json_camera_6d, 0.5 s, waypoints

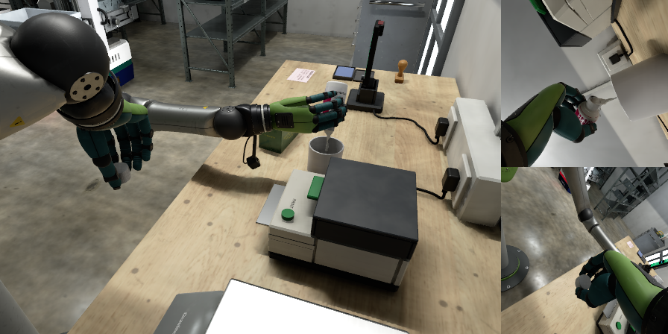R -190 7 489, 1 81 59, -17 -58 79, 22, tips 15 28 124, 21 65 125, 4 65 125, -12 60 121, -27 62 109. L 177 -123 754, 83 -36 43, -54 -28 79, 36, tips 19 -22 124, 21 -73 125, 4 -73 125, -13 -69 121, -28 -67 110. Camera 502, -1 -81 -59
{"right": {"position": [-0.190, 0.007, 0.489], "rotation": [-0.985, 0.111, -0.134, -0.174, -0.582, 0.795], "gripper": 0.022, "thumb": [0.015, 0.028, 0.124], "index": [0.021, 0.065, 0.125], "middle": [0.004, 0.065, 0.125], "ring": [-0.012, 0.060, 0.121], "little": [-0.027, 0.062, 0.109]}, "left": {"position": [0.177, -0.123, 0.754], "rotation": [0.168, 0.887, 0.430, -0.538, -0.284, 0.794], "gripper": 0.036, "thumb": [0.019, -0.022, 0.124], "index": [0.021, -0.073, 0.125], "middle": [0.004, -0.073, 0.125], "ring": [-0.013, -0.069, 0.121], "little": [-0.028, -0.067, 0.110]}}

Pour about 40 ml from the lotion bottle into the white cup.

{"right": {"position": [-0.191, 0.007, 0.490], "rotation": [-0.985, 0.111, -0.134, -0.174, -0.582, 0.795], "gripper": 0.007, "thumb": [0.019, 0.057, 0.114], "index": [0.020, 0.043, 0.117], "middle": [0.004, 0.057, 0.122], "ring": [-0.013, 0.061, 0.121], "little": [-0.027, 0.062, 0.109]}, "left": {"position": [0.182, -0.123, 0.771], "rotation": [0.042, 0.995, 0.095, -0.580, -0.053, 0.813], "gripper": 0.021, "thumb": [0.021, -0.069, 0.103], "index": [0.020, -0.045, 0.116], "middle": [0.004, -0.057, 0.120], "ring": [-0.012, -0.065, 0.120], "little": [-0.028, -0.067, 0.110]}}
